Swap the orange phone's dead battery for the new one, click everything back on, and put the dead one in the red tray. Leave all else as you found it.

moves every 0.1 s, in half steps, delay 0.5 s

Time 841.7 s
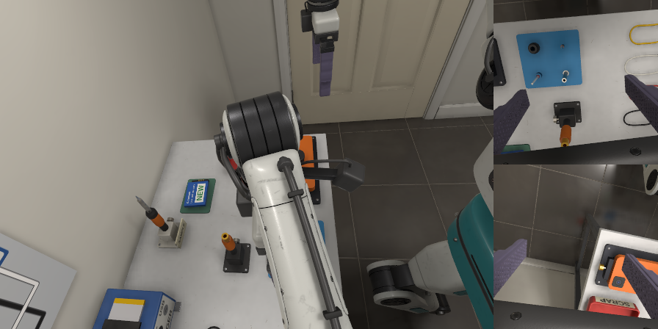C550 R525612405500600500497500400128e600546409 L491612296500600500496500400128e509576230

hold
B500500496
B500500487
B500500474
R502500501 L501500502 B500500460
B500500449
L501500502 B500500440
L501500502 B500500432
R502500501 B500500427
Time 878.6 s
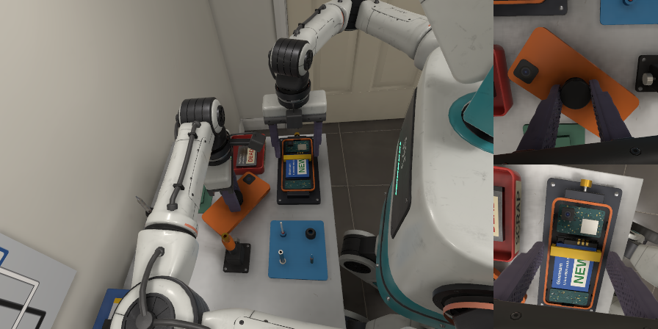C550 R504635368500600500599500490083e548581428 L465637338500600500506500400036e461575263

R521484604502500499528 L583500554501472498500
R521486604 L583500554502472499500
R519488595 L573502547500472500500
R516490581 L560506538500472500500
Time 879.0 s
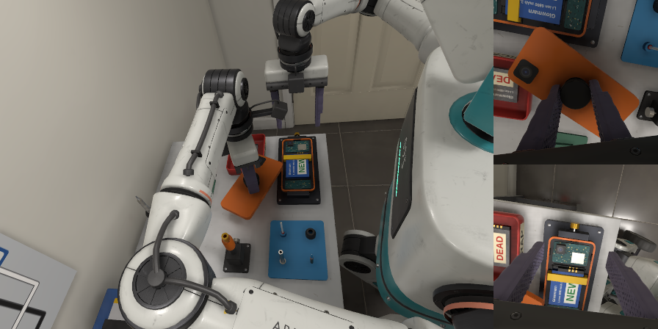C550 R508628388500600499599500490100e565579434 L480634347499600499528500404036e465571274

R512492559 L539514524502470499500
R507494538 L521518513502472499500
R501498518 L508512506502484499500
R500500506
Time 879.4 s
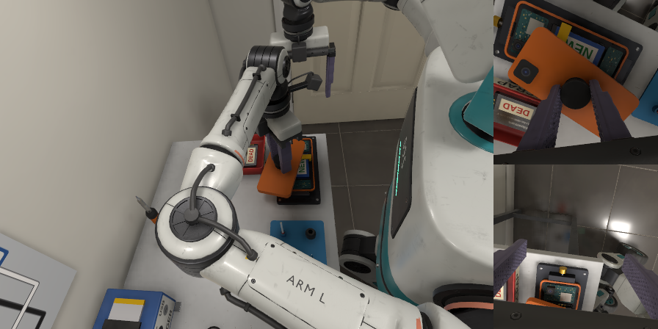C550 R513624410501600499600499490128e580580436 L497634358500600499548499412036e472570288

L499500498
hold
hold
L500502500
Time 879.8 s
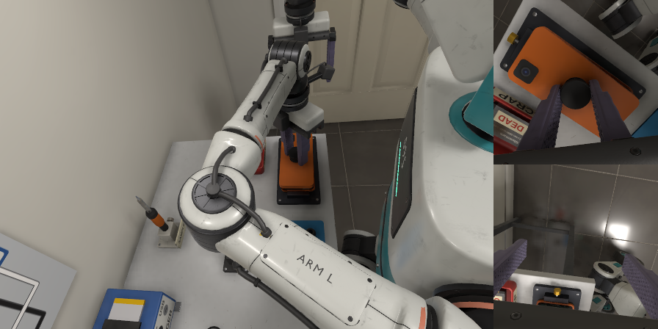C550 R514623419501600499600499490128e584580435 L503637362500600500563500422036e475571292

hold
L502506499
L502508499
L500508500
L500506500
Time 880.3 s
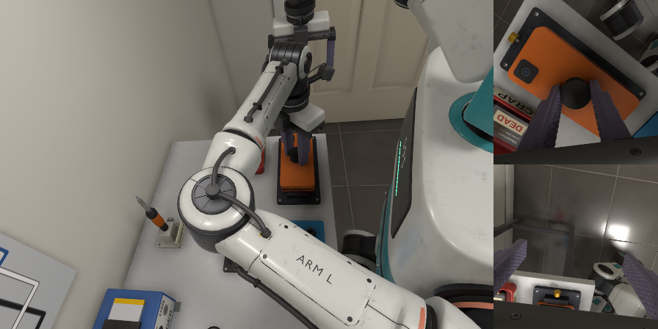C550 R515623419501600500599499490128e584580435 L503637362500600500563500422036e475571292

L500506500
L500508500
L500508500
L499508498
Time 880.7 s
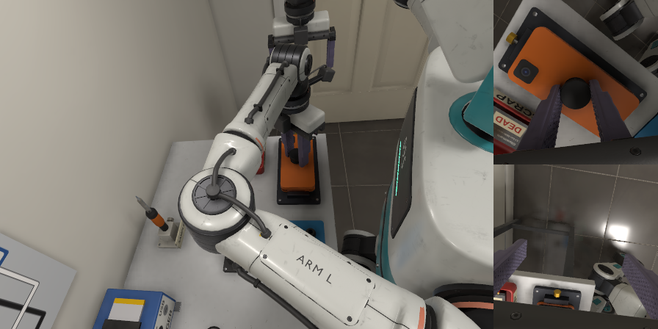C550 R515623419501600500599499490128e584580435 L503638362500600500563500422036e475572292

L499508498
hold
hold
L499506498
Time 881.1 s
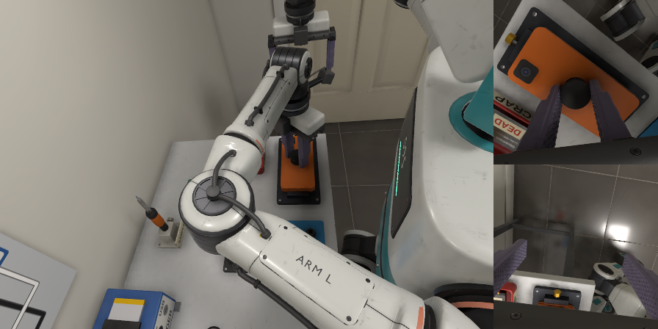C550 R515623419501600500599499490128e584580435 L503639362500600500563500422036e475573292

L499502498498500501528
hold
hold
hold
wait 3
